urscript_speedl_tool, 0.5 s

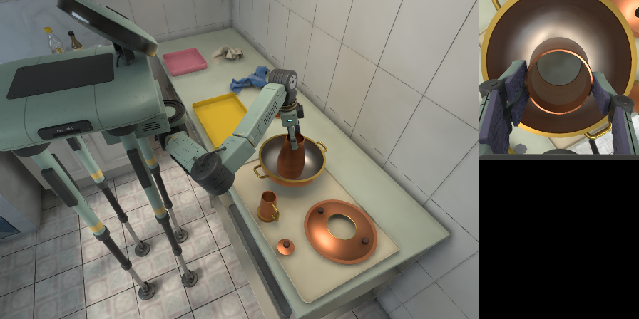R 191 714 752, 26 96 -3, -11 0 -99, 67. Base. Camera 945, -1 74 67, 100 1 0

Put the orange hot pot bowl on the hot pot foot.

speedl(in_tool([0.014, -0.089, -0.095, 0.08, 0.00, -0.29]), a=5)
rq_move(134)
set_base([0.000, 0.000, 0.000])
